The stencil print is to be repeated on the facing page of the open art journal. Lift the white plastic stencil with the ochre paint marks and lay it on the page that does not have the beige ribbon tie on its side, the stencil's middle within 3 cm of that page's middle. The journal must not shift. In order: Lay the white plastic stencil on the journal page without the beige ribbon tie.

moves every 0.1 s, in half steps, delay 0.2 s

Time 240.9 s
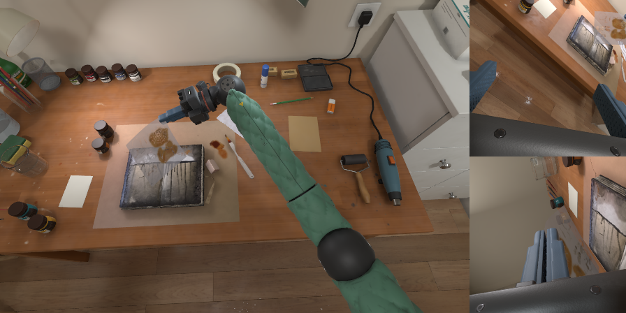C562 R442636352407522472521598506001e559641260 L394606197491556582587464534110e386627038

hold
R480496486
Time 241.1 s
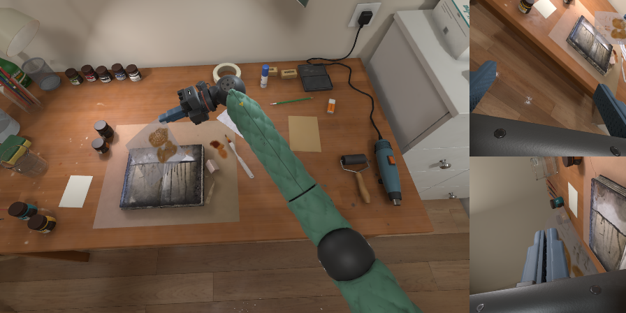C562 R442636352407522472521598506001e559641260 L394606197491556582587464534110e386627038

R457498474e450486488
R433500460
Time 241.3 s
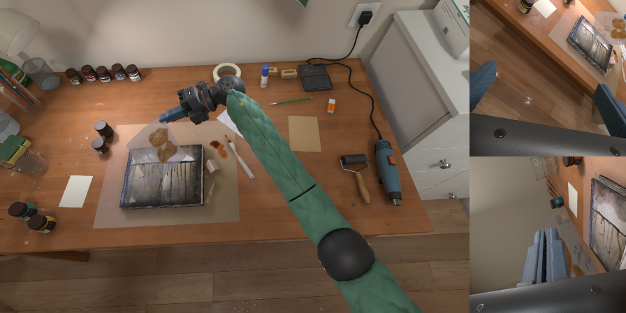C562 R442636352407522472521598506001e559641260 L394606197491556582587464534110e386627038

R427506457501500498500
R446526464504500493500 L501498498
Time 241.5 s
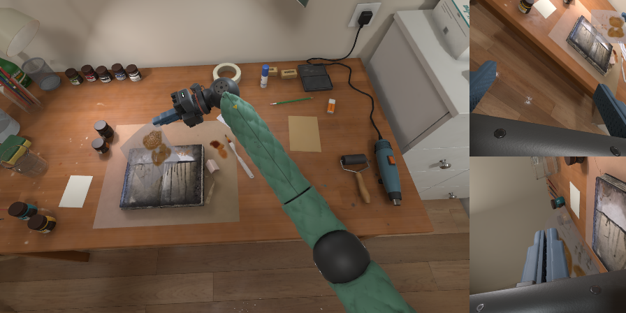C562 R436637349407522472521598506001e556641259 L394606197491556582587464534110e386627038

R471550477505500485500
R498568490505500480500
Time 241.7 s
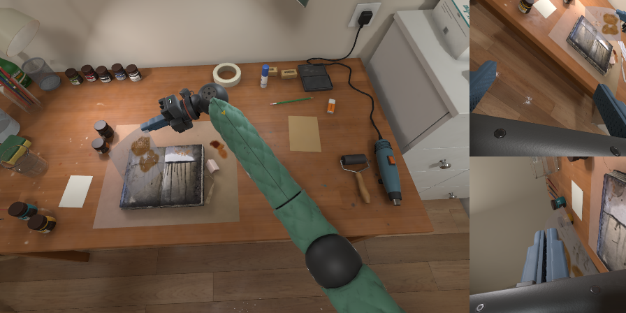C562 R428638345407523472522597507001e552642257 L394606197491556582587464534110e386627038

R513570500506500479500
R521564504506500479500 L503496499
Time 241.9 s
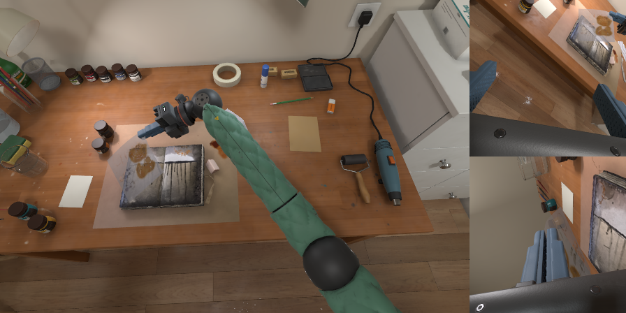C562 R426644343409529472528596509001e551642256 L394606197491556582587464534110e386627038

R517552502506500479500
R511542501506500479500
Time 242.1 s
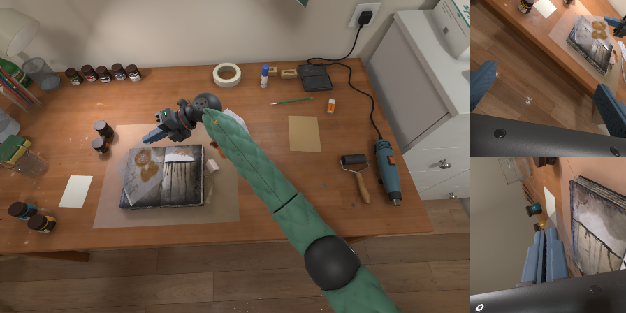C562 R427652344411537473535593511001e552643257 L394606197491556582587464534110e386627038

R509538500508500479500
R507528499506500483500 L501498498
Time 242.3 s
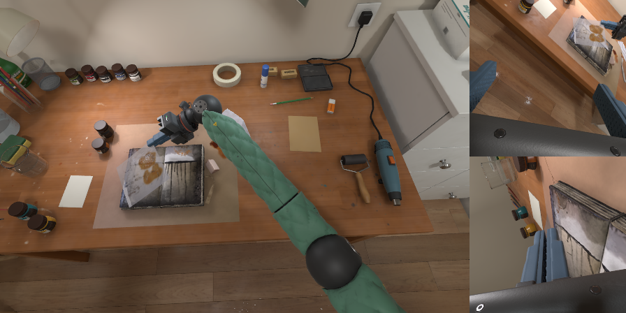C562 R429658344414544474542590513001e552643257 L394606197491556582587464534110e386627038

R505518498504500488500
R504508497
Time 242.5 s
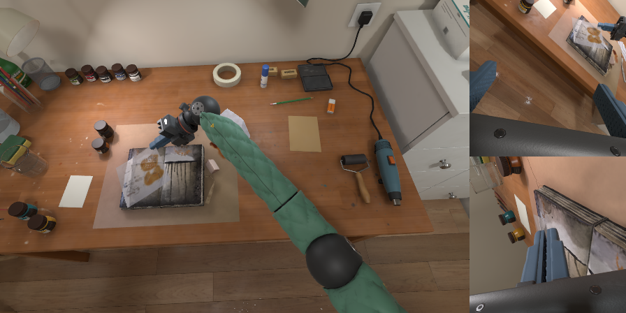C562 R429662344418551475548586515001e552641257 L394606197491556582587464534110e386627038

hold
hold
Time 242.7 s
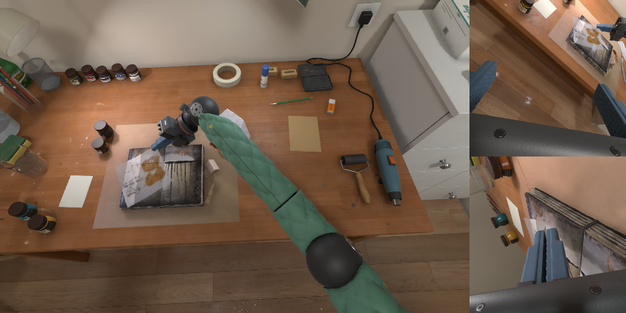C562 R430664345419554475551584516001e552641258 L394606197491556582587464534110e386627038

hold
hold
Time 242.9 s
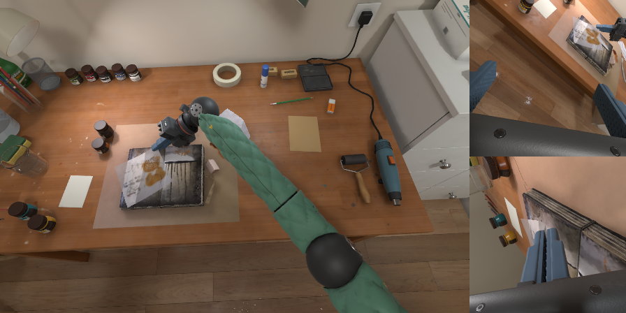C562 R430664344419554475552584516001e552641258 L394606197491556582587464534110e386627038

R500492496503500490524
R498490495505500480500
R497488496510500471500
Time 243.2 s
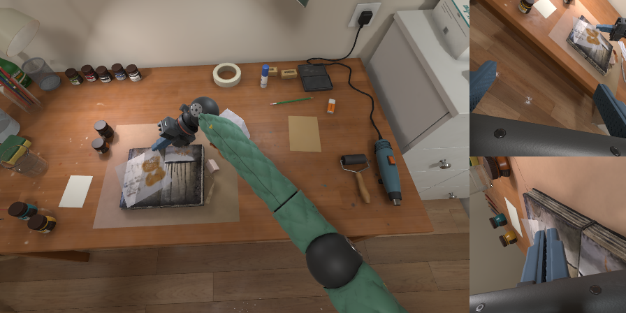C562 R430664344420554475552584516001e552641258 L394606197491556582587464534110e386627038

R504496497512500466500
R519494503512500468500e463454502
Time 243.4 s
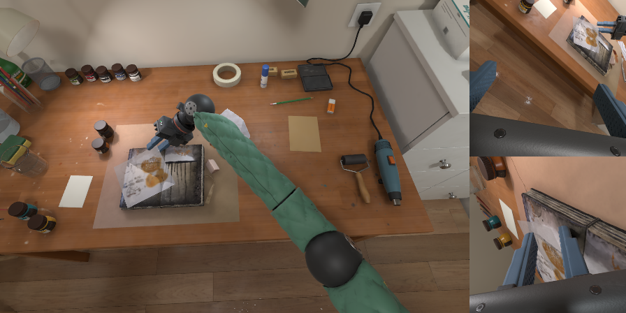C562 R429663344425561477559579518025e551638258 L394606197491556582587464534110e386627038

R536494509509502473500
R549478513507502477500 L503496499
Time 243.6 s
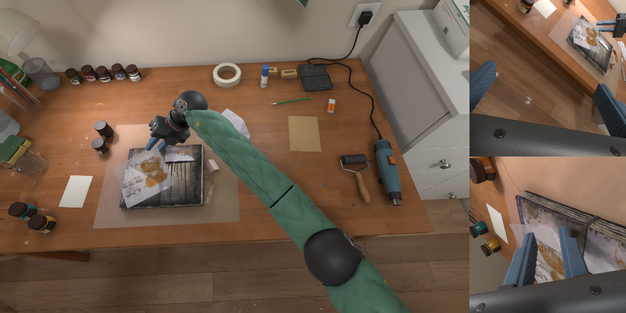C562 R429663344433571480568570521025e550634259 L394606197491556582587464534110e386627038

R555458514505500480500
R554436513
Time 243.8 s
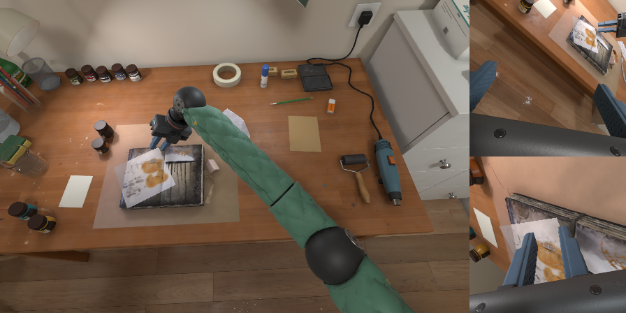C562 R433663346440578482574563523025e550633260 L394606197491556582587464534110e386627038

R548424511501500494500
R538428508
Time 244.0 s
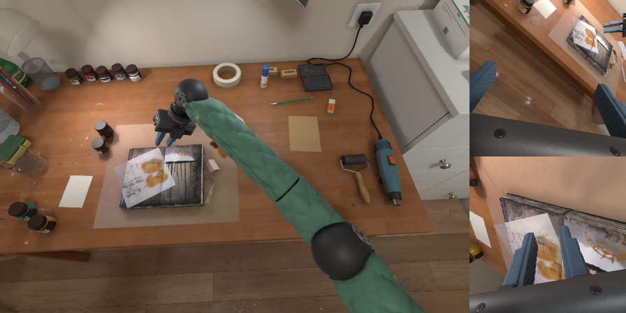C562 R439658347445582484578558524025e553631262 L394606197491556582587464534110e386627038

R530436506
R524456505
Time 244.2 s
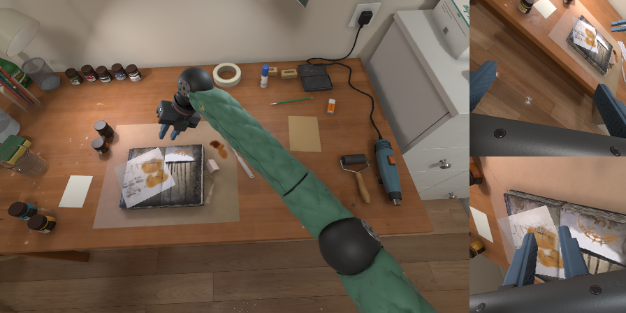C562 R443650348446583484579556524025e557628264 L394606197491556582587464534110e386627038

R515470501
R509482500
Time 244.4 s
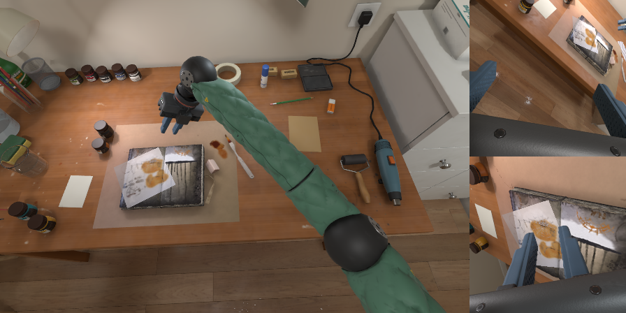C562 R446645349446583484579556524025e559626265 L394606197491556582587464534110e386627038

hold
hold
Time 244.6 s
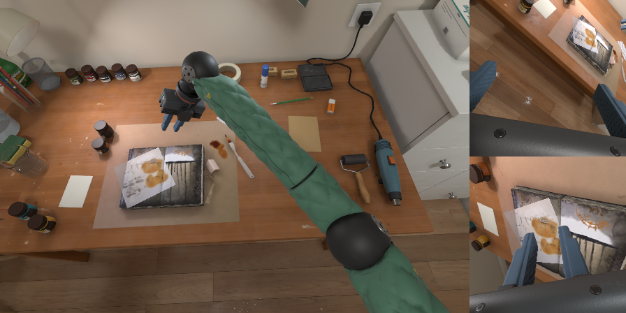C562 R447643350446583484579556524025e560624266 L394606197491556582587464534110e386627038

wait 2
R502496496
R503494495
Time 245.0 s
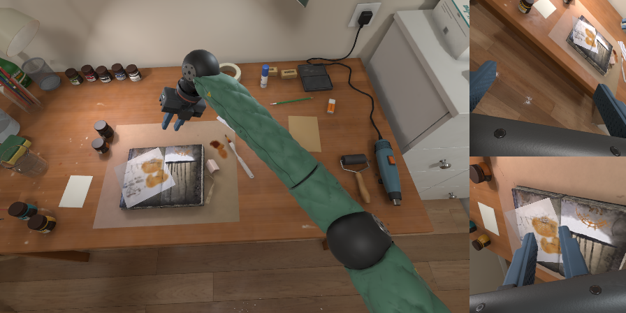C562 R448642350446583484579556524025e560624266 L394606197491556582587464534110e386627038

hold
R502494496
hold
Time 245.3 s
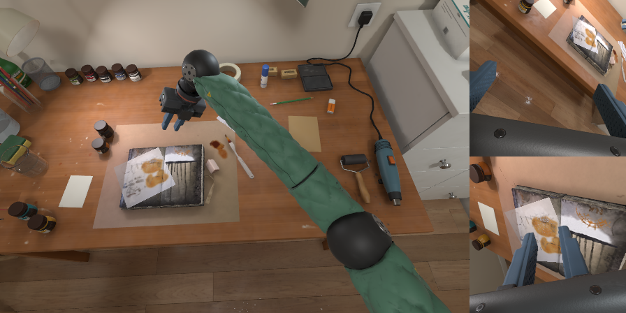C562 R448642350446583484579556524025e561624266 L394606197491556582587464534110e386627038

hold
hold
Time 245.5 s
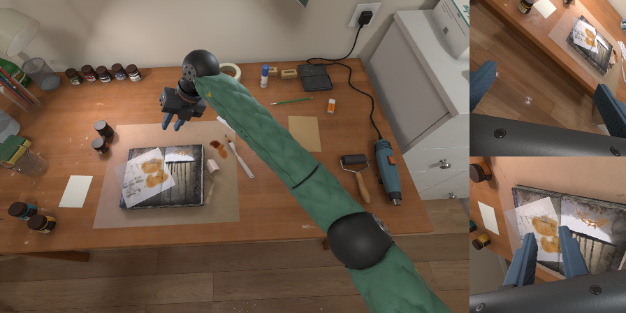C562 R448642350446583484579556524025e561624266 L394606197491556582587464534110e386627038

hold
hold
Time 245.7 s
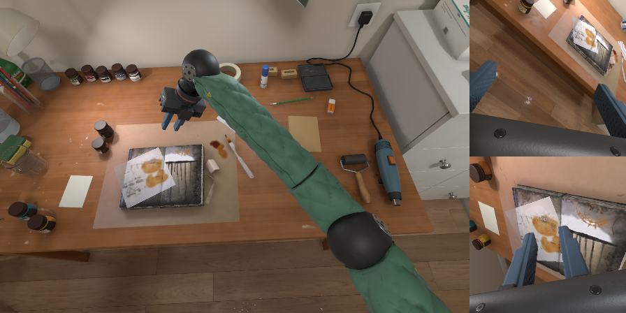C562 R448642350446583484579556524025e561624266 L394606197491556582587464534110e386627038

hold
hold
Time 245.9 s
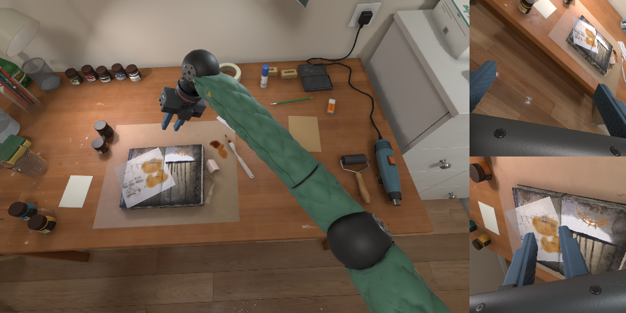C562 R448642350446583484579556524025e561624266 L394606197491556582587464534110e386627038

hold
hold
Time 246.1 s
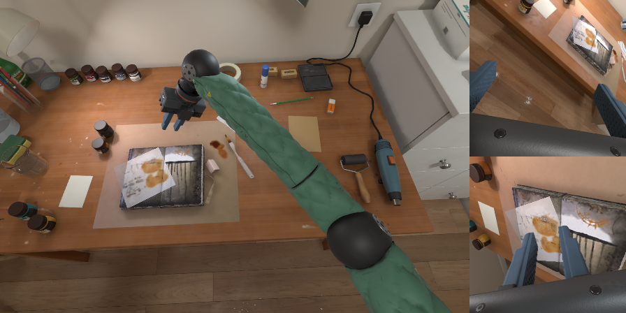C562 R448642350446583484579556524025e561624266 L394606197491556582587464534110e386627038

done
